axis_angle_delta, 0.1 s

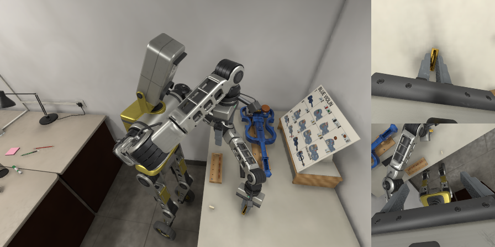R 397 -73 495, 0 0 -100, 0 -100 0, 110. L 527 -78 26, -3 -26 -97, -99 16 -1, 13. Base. Camera 524 -513 931, -40 63 -66, 88 47 -9

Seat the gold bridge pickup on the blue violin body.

right position: 0.0 0.0 0.0
left position: -0.1 0.5 2.5; rotation: 0.39 0.22 0.89 1.1; gripper: 0.0
base: 0.0 0.0 0.0
